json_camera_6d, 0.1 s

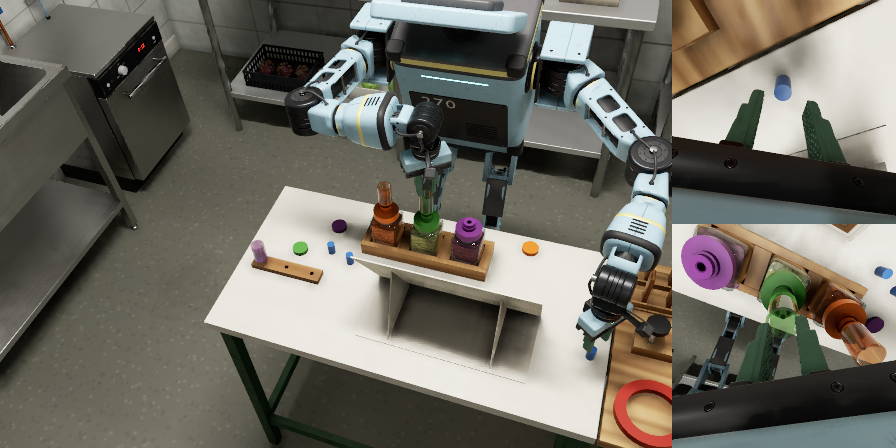R 220 -87 1608, 11 66 74, -96 26 -9, 23. L 585 262 1476, 12 66 74, -85 45 -27, 39. Base. Camera 1410, -11 -66 -74
{"right": {"position": [0.220, -0.087, 1.608], "rotation": [0.251, 0.705, -0.663, -0.962, 0.257, -0.090], "gripper": 0.023}, "left": {"position": [0.585, 0.262, 1.476], "rotation": [0.511, 0.600, -0.615, -0.852, 0.451, -0.268], "gripper": 0.039}, "base": [0.000, 0.000, 0.000]}

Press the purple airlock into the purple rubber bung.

{"right": {"position": [0.209, -0.094, 1.600], "rotation": [0.251, 0.705, -0.663, -0.962, 0.257, -0.091], "gripper": 0.023}, "left": {"position": [0.584, 0.262, 1.476], "rotation": [0.511, 0.600, -0.615, -0.852, 0.451, -0.267], "gripper": 0.039}, "base": [0.000, 0.000, 0.000]}
